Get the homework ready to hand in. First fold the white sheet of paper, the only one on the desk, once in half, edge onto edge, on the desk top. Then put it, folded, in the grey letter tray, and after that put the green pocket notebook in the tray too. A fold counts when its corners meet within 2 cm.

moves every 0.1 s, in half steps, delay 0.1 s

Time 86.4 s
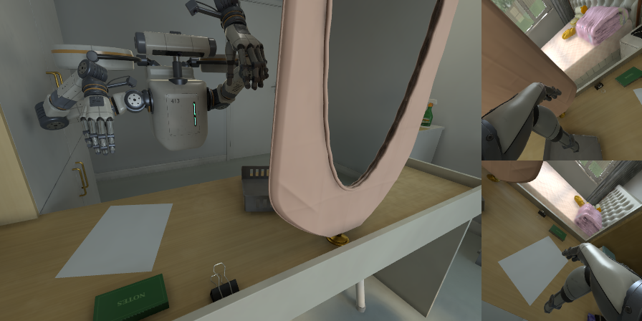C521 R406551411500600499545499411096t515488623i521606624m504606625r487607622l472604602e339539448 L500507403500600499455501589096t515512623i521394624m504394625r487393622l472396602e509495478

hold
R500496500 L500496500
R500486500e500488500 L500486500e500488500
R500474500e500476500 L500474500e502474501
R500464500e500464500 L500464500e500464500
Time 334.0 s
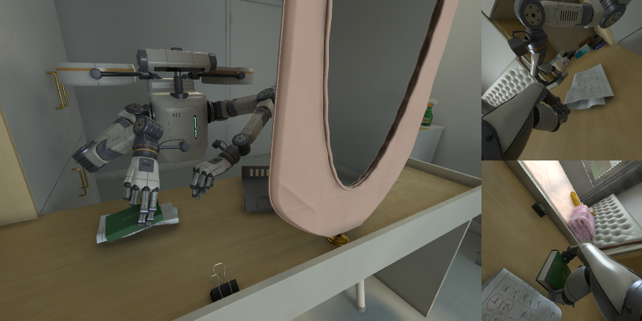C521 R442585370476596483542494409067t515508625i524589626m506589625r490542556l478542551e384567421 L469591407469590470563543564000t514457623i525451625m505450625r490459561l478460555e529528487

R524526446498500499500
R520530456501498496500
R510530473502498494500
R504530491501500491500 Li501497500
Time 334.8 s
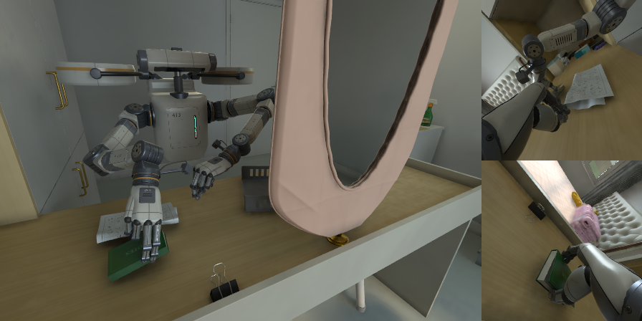C521 R448598357482597485541494409067t515508625i524589626m506589625r490542556l478542551e391570422 L469591407469590470563543564000t514458623i524451625m505450625r490459561l478460555e529528487

R500522500
R500522500
R500520500
R499520502
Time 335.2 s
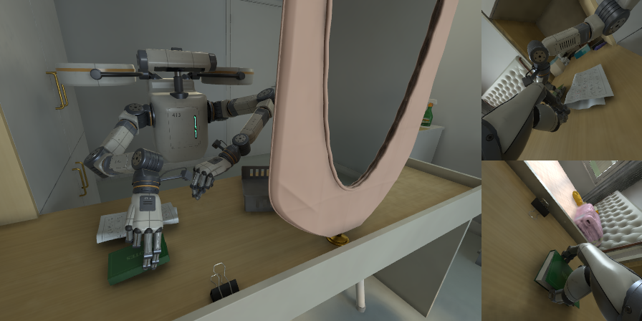C521 R447602357482597485541494409066t515508625i524589626m506589625r490542556l478542551e390572423 L469591407469590470563543564000t514458623i524451625m505450625r490459561l478460555e529528487

hold
R500504500 Lt499499499m500499501
hold
hold
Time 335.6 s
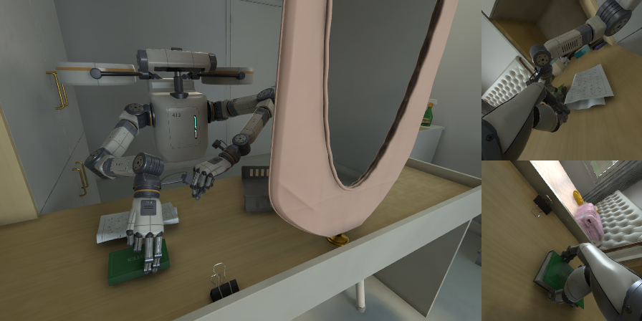C521 R447605357482597485541494409066t515508625i524589626m507589625r490542556l478542551e390573423 L469591407469590470563543564000t514458623i524451625m505449625r490459561l478460555e529528487

Rt501518499i499492500m500492500r500501500 Lt499498499
R500502500t500506500i500497500m500497500r500501500
Rt500499500i500501500m500501500r500499500
Rt500497500i500503500m500503500r500499500
Rt500495500i500505500m500505500 Lm500501499
Rt500484499i500514499m500514500r500499504l500498503
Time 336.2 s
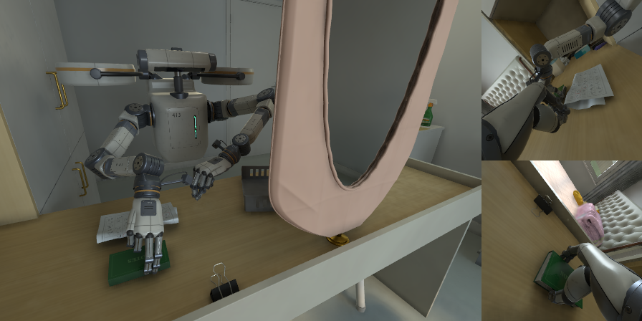C521 R448605357482597485541494409071t515505624i524591626m507591625r490542556l478542551e390573423 L469591407469590470563543564000t513458623i524452625m505449626r490459561l478460555e529528487

Rt500487499i500510499m500510500l500499503
Rt500492499i500504499r500499507l501498506 Li501498500
Ri500499500l500499503
Rr500500504l500500503
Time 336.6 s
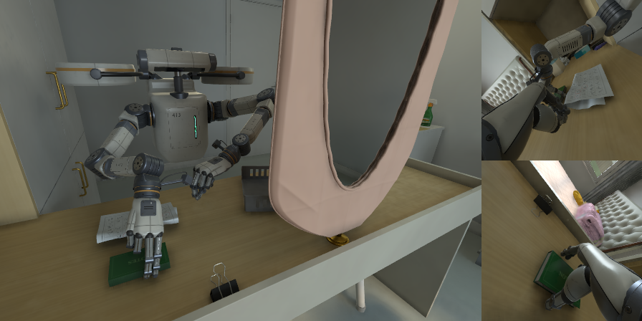C521 R448605357482597485541494409096t515492624i524602625m507603625r490541561l478540555e390573423 L469591407469590470563543564000t513458623i524452625m505449625r490459561l478460555e529528487

Rl500500502 Lt500497500
Rr500500502
hold
R500496500l501500501
R500484500
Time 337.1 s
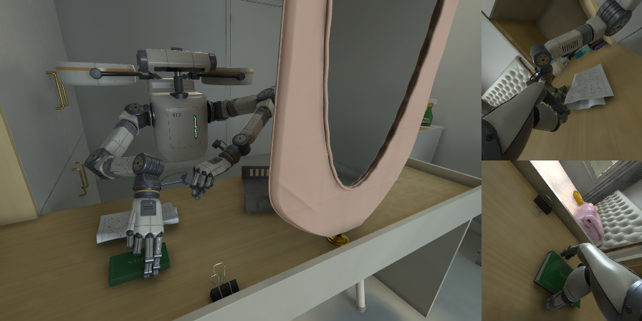C521 R447605357483597485541494409096t515491624i524602625m507603625r490540566l478540558e390573423 L469591407469590470563543564000t513458623i524452625m505449625r490459561l478460555e529528487

R500468500
R500462500l500499501
R500464500
R500476500
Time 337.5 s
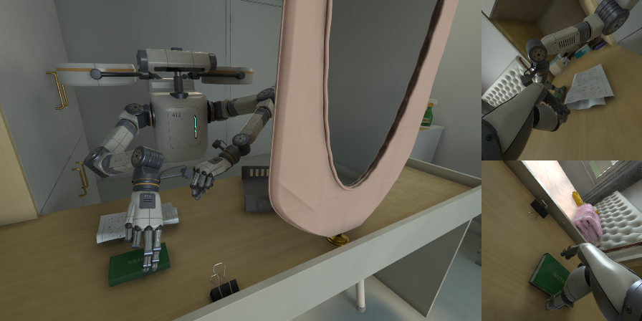C521 R447600357483597485541494409096t515491624i524602625m507603625r490540566l479539559e390571422 L469591407469590470563543564000t513458623i524452625m505449625r490459561l478460555e529528487

R500494500 Li500498500
hold
hold
Li501498500
R500492500e500492500 L500492500i501498500e500492500
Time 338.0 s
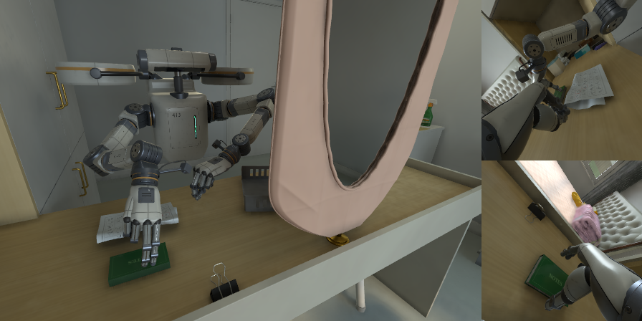C521 R447597357483597485541494409096t515491624i524602625m507603625r490540566l479539560e391570422 L469591407469590470563543564000t513458623i524452625m505449625r490459561l478460555e529528487

R500480500e500480500 L500480500e500480500
R500466500e500466500 L500466500e500466500
R500456500e500458500 L500456500e499456502
R500446500e501452498 L500446500e498446503
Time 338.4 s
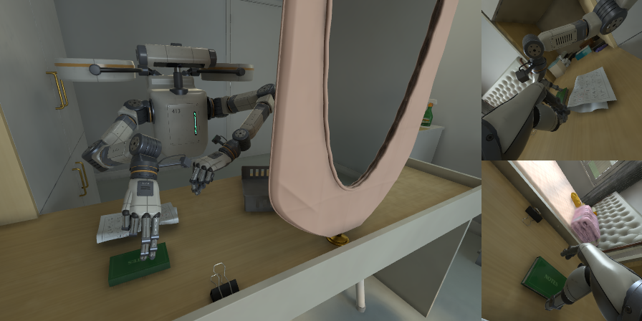C521 R447591357483597485541494409096t515491624i524602625m507603625r490540566l479539560e391566422 L469585407469590470563543564000t513458623i524452625m505449625r490459561l478460555e529524487

R500452500e501456498 L500452500e499452502
R500458500e500458500 L500458500e500458500
R500460500e500460500 L500460500e500460500
R500458500e500460500 L500458500e500458500
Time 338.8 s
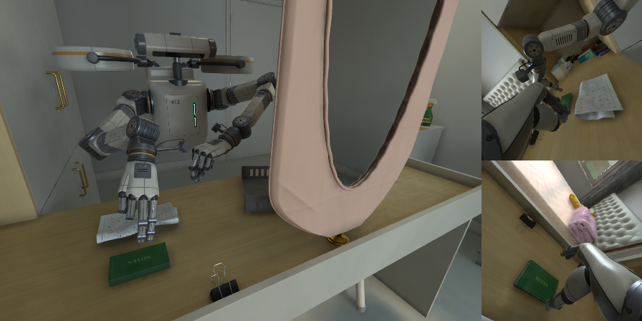C521 R447580357483597485541494409096t515491624i524602625m507603625r490540566l479539560e391556421 L469575407469590470564543564000t513458623i524452625m505449625r490459561l478460555e529513487

R500460500e500460500 L500460500e500460500
R500464500e500462500 L500462500m500502499e500462500
R500464500e499462502 L500464500e500464500
R500462500e499462502 L500462500e500462500
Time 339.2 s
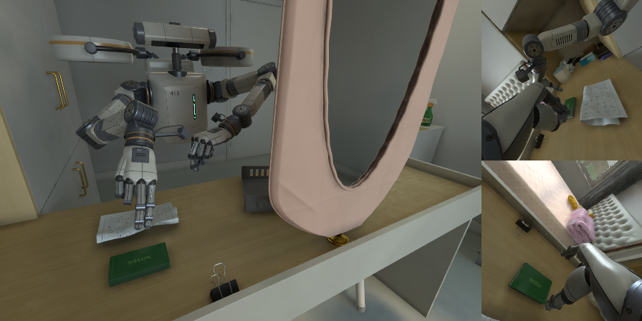C521 R448571357483597485541494409096t515491624i524602625m507603625r490540566l479539560e391547421 L469566407469590470563543564000t513458623i524452625m505449625r490459561l478460555e529504487

R500464500e499462502 L500462500e500462500
R500470500e499464502 L500468500e503468499
R500484500e499476502 L500484500e503482499
hold
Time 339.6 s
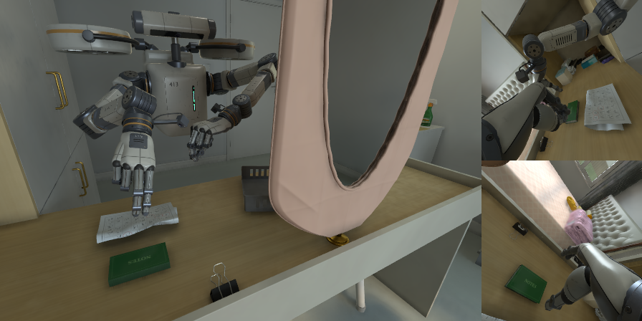C521 R448564357483597485541494409096t515491624i524602625m507603625r490540566l479539560e391538422 L469558407469590470564543564000t513458623i524452625m505449625r490459561l478460555e529496487

hold
hold
hold
hold
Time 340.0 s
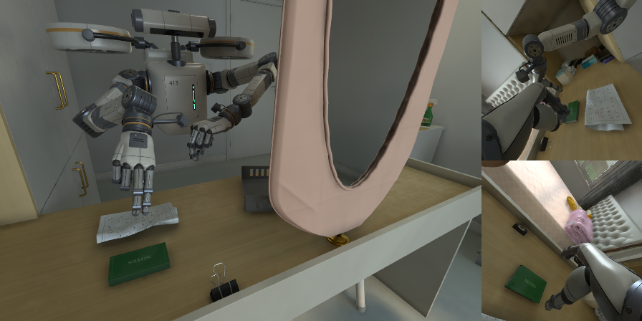C521 R448564357482597485541494409096t515491624i524602625m507603625r490540566l479539560e391537422 L469559407469590470563543564000t513458623i524452625m505449625r490459561l478460555e529496487

R486504522496498495500t500514500i500487500m500487500
R469512547493498488500 Li500498500
R452520572489498483500t500512500i500489500m500487500
R445522586486498478500t500513500i500488500m500488500 L498502499
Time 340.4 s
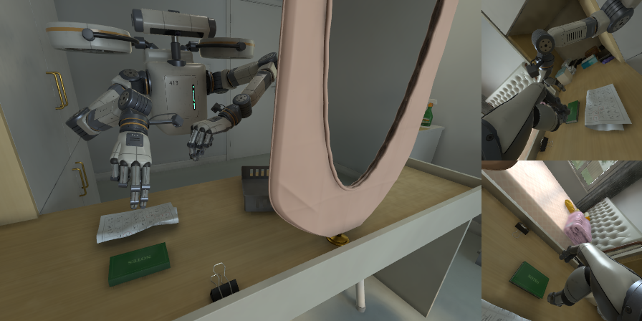C521 R443566364488598481542488410071t515504624i524590625m507591625r490540566l479539560e383541424 L469558407469590470564543564000t513458623i524452625m505449625r490459561l478460555e529495487

R440526594484496477500t500507500i500489500m500488500 L488520489
R439526596486496478500t500506500i500495500m500495500 L476542479499504497500
R440526594486496478500t501500500e380456576 L463564468502508497500i501498500
R442528591486496478500t501505500i500498500m500499500r500500499l500500499e391418567 L456576461502508497500
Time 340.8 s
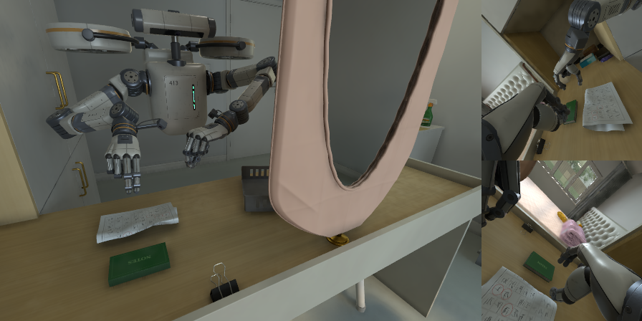C521 R431571384505595468540469414052t515513624i524580625m507580625r490540566l479539560e357544438 L465565404469591471565542563000t513458623i524452625m505449625r490459561l478460555e528499483

R451534585484494480500t500503500m500497500r499500500l500501500e423416555 L458576462501506496500
R461540577484494485500t500503500m500498500e450432539 L463570466501506498500
R468546570481496485500e474466528 L467564471501506498500
R475554563478498486500e486510529 L472556477
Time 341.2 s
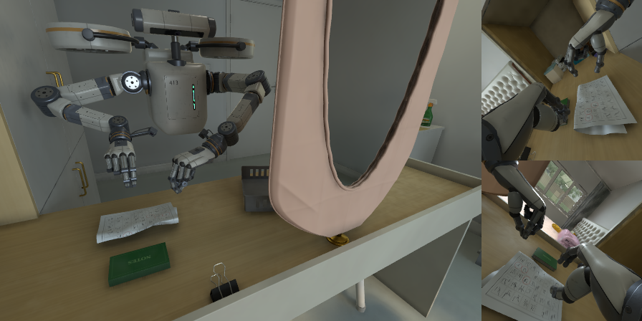C521 R421578401519588456539452421047t515516624i524578625m507578625r489540566l478540560e338528450 L456581396470592474569540560000t513458623i524452625m505449625r490459561l478460555e517512472

R478560562477498487500r501500500l501499500 L480548480499502497500
R480568563473500487500 L485546483
R480572566469500485500 L490544486
R488552550477498487500 L495538489
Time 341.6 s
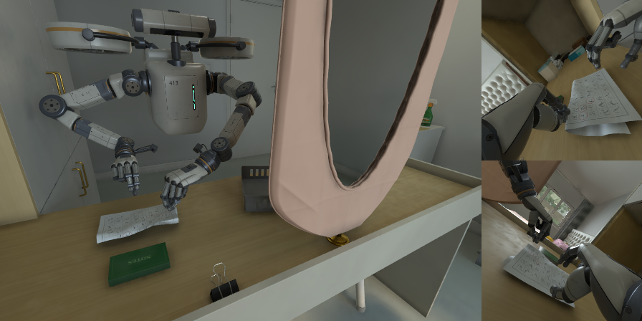C521 R417590412527577443534437430047t515516624i524577625m507578625r490540566l479539560e336535459 L452591392470592475571539559000t513458623i524452625m505449625r490459561l478460555e509521467

R496522524 L499534490
L505530489
L506528492t500496499i500501500m501506499
L504526493t501492497i499504498m500508498r500500499l501500499
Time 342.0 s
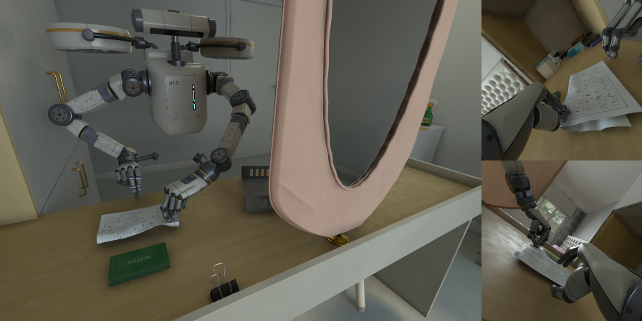C521 R415597419532570436530428437047t515516624i524577625m507578625r490540566l479539560e337542465 L453600389470592475571539559000t513458623i524452625m505449625r490459561l478460555e504529466

L503526495t501489496i498505498m500509497r500499498l501500498
L503524495t501488496r500499497
L503522495i498505498l500499498
R500500500 L502516497t501489497r500499497l500499498
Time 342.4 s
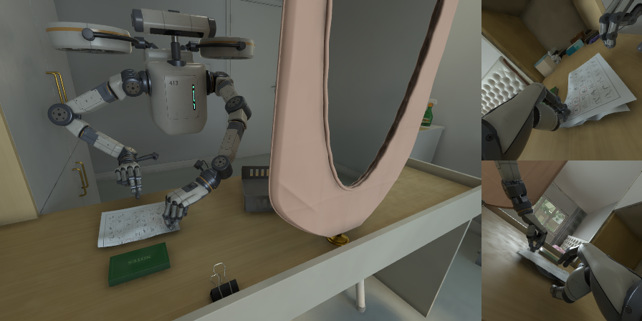C521 R415597419532570436531428437047t515516624i524577625m507578625r490540566l479539560e337542465 L453605388470592475571539559000t514457623i524452625m506451626r490458559l479459553e500534466

L501506498
Lt502489497i498506498
Ll500500499
L500502500
Lt501489496
hold
